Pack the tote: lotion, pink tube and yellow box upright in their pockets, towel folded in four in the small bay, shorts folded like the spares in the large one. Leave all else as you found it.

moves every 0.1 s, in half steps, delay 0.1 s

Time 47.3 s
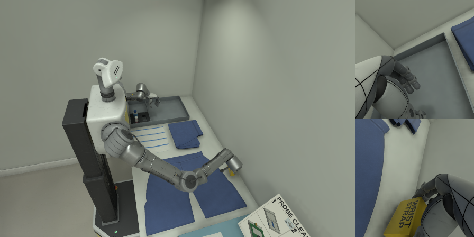C540 R613769450541591504491500600075t511506634i525596636m507597636r489592631e522709382 L462747588500600500421500438041t514478635i525421635m507420635r489419631e355714560

R487442505t501519499
R477440517t500519499
R457448531500498500500t500518499
R444464544500496500500t500518499
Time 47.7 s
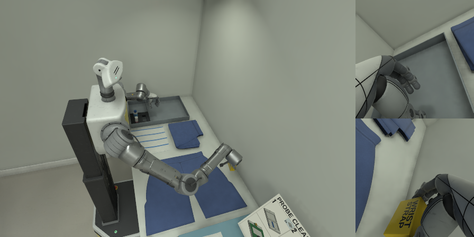C540 R609756453541591504491500600075t511506634i525596636m507597636r489592631e522707377 L462747588500600500421500438041t514478635i525421635m507420635r489419631e355714560

R433480552500494502500t500519499
R432490557500494502500t500519499i499490500
R430494557500494500500t500519499
R430492557t500519499
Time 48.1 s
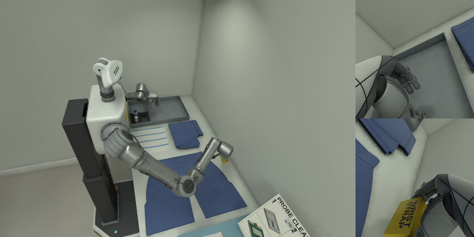C540 R593753467540591505487501599075t511506634i525596636m507597636r489592631e519712377 L461747588500600500421500438041t514478635i525421635m507420635r489419631e355714560

R430490559502496500500t500518499e483526526
R429494560500494500500t500518499m499493499e482526530
R429496560500494500500t500518499
R429494562500494502500t500519499
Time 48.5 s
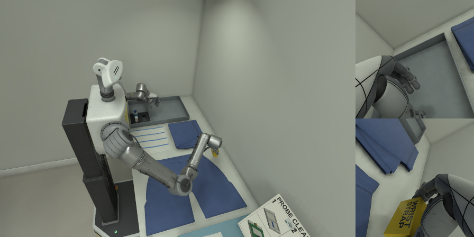C540 R580752478540591506484501599075t511506634i525596636m506597635r489592631e516717381 L461747588500600500421500438041t514478635i525421635m507420635r489419631e355714560

R431496563502494502500t500519499
R433498561t500519499
R433494561500496500500t500518499
R432490559500494500500t500519499
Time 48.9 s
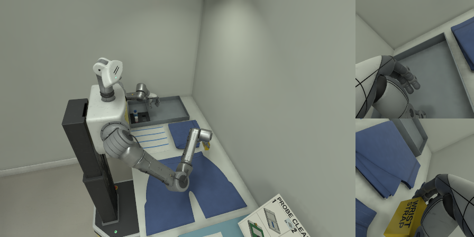C540 R566751492540591508481500598075t511506634i525596636m506597635r489592631e512721388 L462747588500600500421500438041t514478635i525421635m507420635r489419631e355714560

R436488556500494500500t500519499
R441490549500496500500t500519499
R448492543500496500500t500518499
R454494536502496500500t500518499
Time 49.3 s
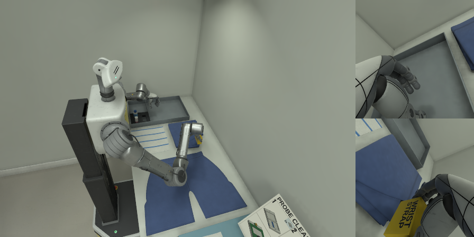C540 R553749504540591509477500597075t511506634i525596636m506597635r489592631e510723397 L461747588500600500421500438041t514478635i525421635m507420635r489419631e355714560

R459496531502496500500t500519499
R464496524t500519499e500500518
R473496518500498500500t499519499e508492511
R482498514t499518499e512488508
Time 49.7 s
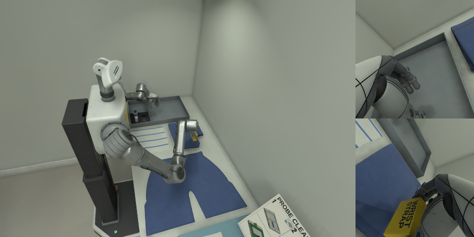C540 R545749511540591510475500597075t511506634i525596636m506597635r489592631e508724402 L461747588500600500421500438041t514478635i525421635m507420635r489419631e355714560

R491498506t499518499e509490504
R496498499t499519499
Rt499519499
R498498498t499519499
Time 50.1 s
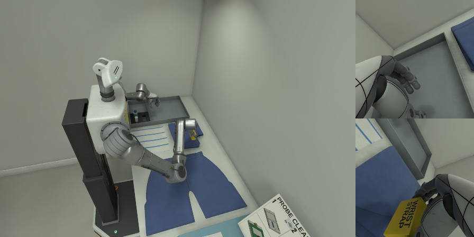C540 R543749512540591510475500597075t511506634i525596636m506597635r489592631e510723402 L462747588500600500421500438041t514478635i525421635m507420635r489419631e355714560

Rt499519499
Rt499519499
Rt499518499
Rt499518499
Rt499519499
Rt499519499
Rt499519499
Rt499518499
Rt499518499 B498501500
Rt498519499 B491505500
R498496498t498519499 B482512500
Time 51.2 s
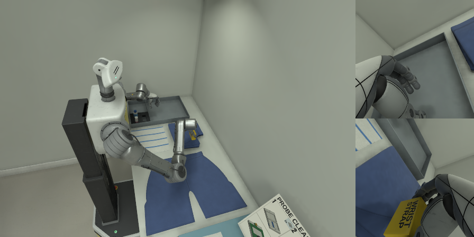C540 R543749513539591510475500597075t511506634i525596636m506597635r489592631e510723402 L461747588500600500421500438041t514478635i525421635m507420635r489419631e355714560

Rt498519499 B473518499
Rt498519499 B464523499
Rt498519499 B456528499
Rt498519499 B451532499
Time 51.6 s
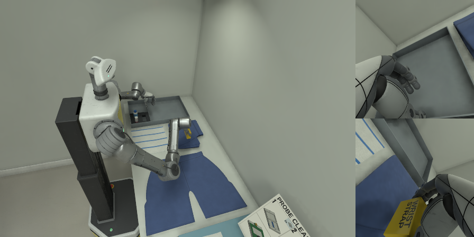C540 R531749516539591510475500597075t511506634i525596636m506597635r489592631e497723406 L449747591500600500421499438041t514478635i525421635m507420635r489419631e342714564

Rt498518499 B447534499
Rt498518499 B444536499
Rt498519499 B443536499
Rt498519499 B445536499
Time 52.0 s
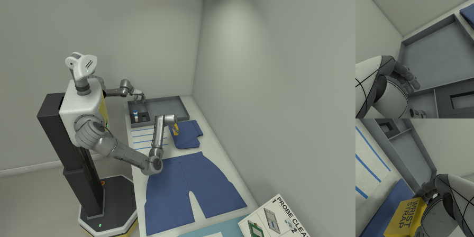C540 R506749524539591510475500597075t511506634i525596636m506597635r489592631e472723414 L424747600500600500421500439041t514478635i525421635m507420635r489419631e318714572

Rt498519499 B448534499
Rt498518499 B452531499
Rt498518499 B458527499
Rt498519499 B466522499
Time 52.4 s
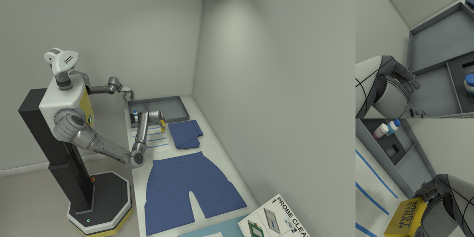C540 R478749533540591510475500597075t511506634i525596636m506597635r489592631e441723423 L397747609500600500421500439041t514478635i525421635m507420635r489419631e289714582

Rt497519499 B474516499
Rt497519499 B484510500
Rt497519499 B493505500
Rt497519499m500493500
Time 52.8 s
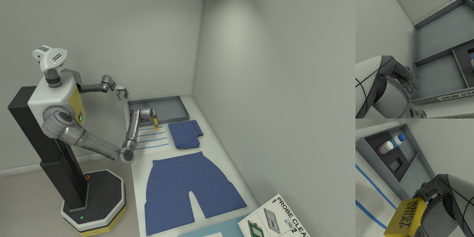C540 R467749536540591510476500597075t511506634i525596636m506597635r489592631e433723426 L386747612500600500421500439041t514478635i525421635m507420635r489419631e281714585

Rt497519499
Rt497518499
Rt497518499m500493499
Rt497519499
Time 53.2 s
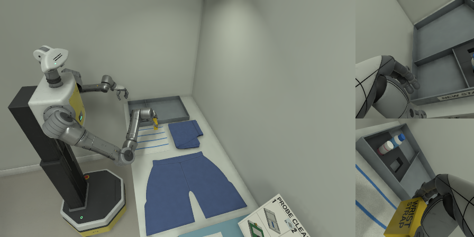C540 R468749536539591510476500597075t511506634i525596636m506597636r489592631e433723426 L387747612500600500421499439041t514478635i525421635m507420635r489419631e280714585

Rt497519499i500490500
Rt497519499
Rt497518499
Rt497518499
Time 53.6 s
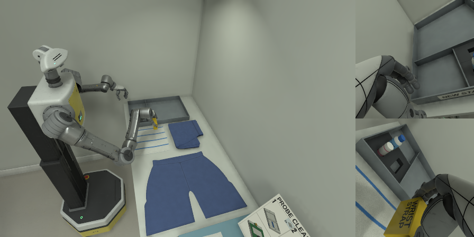C540 R467749536540591510476500597075t511506634i525596636m507597635r489592631e433723426 L386747612500600500421500439041t514478635i525421635m507420635r489419631e280714585

R496498501t497518499
R488496511t497518499e510490508
R479496525t497518499e517480515
R470498543t497518499e509484533
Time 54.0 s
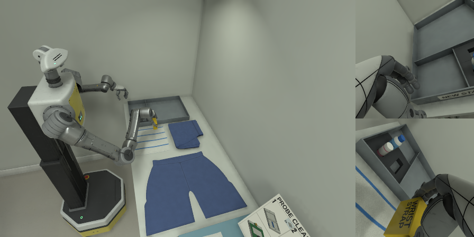C540 R466749537539591510476500597075t511506634i525596636m507597635r489592631e433722427 L386747612500600500421500439041t514478635i525421635m507420635r489419631e280714585

R461500557500498500500t497518499e492494553
R451498567t497518499
R445496572502498500500t497518499
R448498574502498500500t497518499
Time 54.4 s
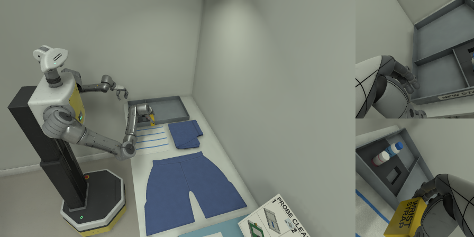C540 R457749551539591510475501597075t511506634i525596636m507597635r489592631e431720440 L386747612500600500421500439041t514478635i525421635m507420635r489419631e280714585

R450498574t497518499
R448496576500498500500t497518499e500468567
R446498574t497518499e519446561
R451504571502498500500t497518499e518442560
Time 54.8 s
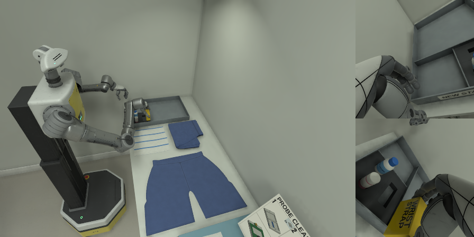C540 R448749566539592510474501597075t511506634i525596636m507597635r489591631e429717451 L386747612500600500421500439041t514478635i525421635m507420635r489419631e280714585

R454514565t497518499e506450558
R468532543502498500500t497518499e503462542
R482548522t497518499e505474525
R493546507t497518499e507482513
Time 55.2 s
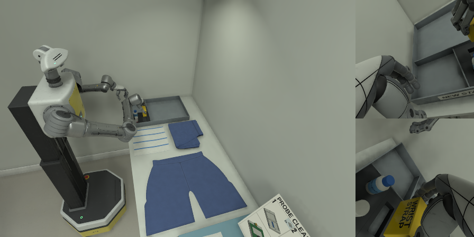C540 R439753580539591510473501596075t511506634i525596636m507597635r489591631e432706463 L386747612500600500421500439041t514478635i525421635m507420635r489419631e280714585

R498534498t497518499e507484507
R499516496t497518499
Rt497518499
Rt497518499
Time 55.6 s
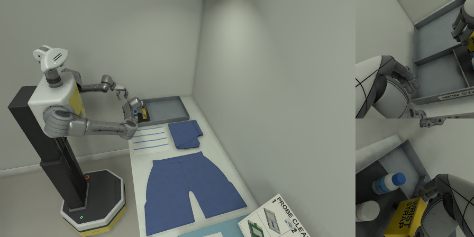C540 R438761581540591511473500596075t511506634i525596636m507597635r489591631e433703465 L386747612500600500421500439041t514478635i525421635m507420635r489419631e280714585

Rt497518499i499490500
Rt497518499
R499502496502498502500t497518499e504496499
R501508494t497518499e507494496
R501510494502498500500t497518499e506492501
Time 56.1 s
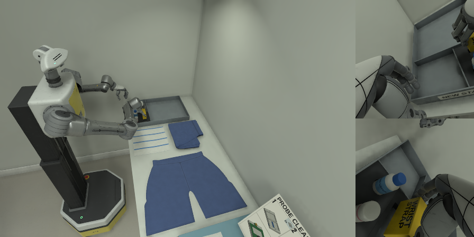C540 R438761581539591512472500596075t511506634i525596636m507597635r489591631e433703464 L386747612500600500421500439041t514478635i525421635m507420635r489419631e280714585

R499510494t497518499e505490503
R499508496t497518499e503490505
R499508496t497518499e503490505
R500508498t497518499e502490508
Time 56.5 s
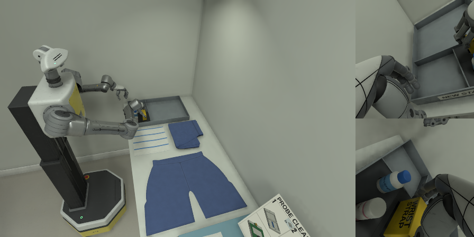C540 R438764580539591513471499596075t511506634i525596636m507597635r489591631e435701464 L386747612500600500421500439041t514478635i525421635m507420635r489419631e280714585

R500510498t497518499e502490508
R497510496t497518499e500492508
R497512496t497518499e499492506
R498512498t497518499e498494509
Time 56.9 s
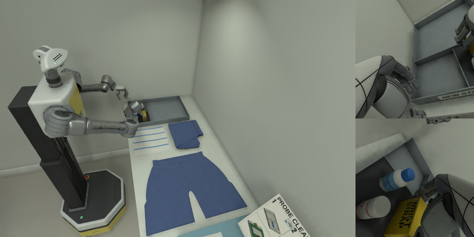C540 R438767580539591513471499596075t511506634i525596636m507597635r489591631e435700465 L386747612500600500421500439041t514478635i525421635m507420635r489419631e280714585

R500510498t497518499e498494509
R500508498t497518499e497496507
R498506498t497518499
Rt497518499
